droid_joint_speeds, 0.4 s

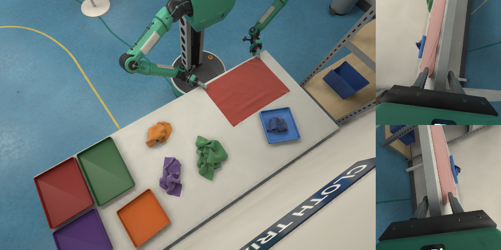R joints 51 71 -116 126 -71 -49 43, 426 -239 767, 85 48 -24, 27 0 96, 50. L joints 52 69 -119 127 -69 -52 41, 419 231 766, 85 -47 -25, -28 0 -96, 50. Torso joints 587. Base. Camera 1008 -716 2015, -31 17 -94, 52 85 -1

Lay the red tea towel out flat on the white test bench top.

[-0.02, -0.03, 0.01, -0.04, -0.01, -0.01, 0.01, 0.55, -0.02, -0.03, 0.01, -0.04, -0.02, -0.01, 0.03, 0.54, 0.000, 0.000, 0.000, 0.000]
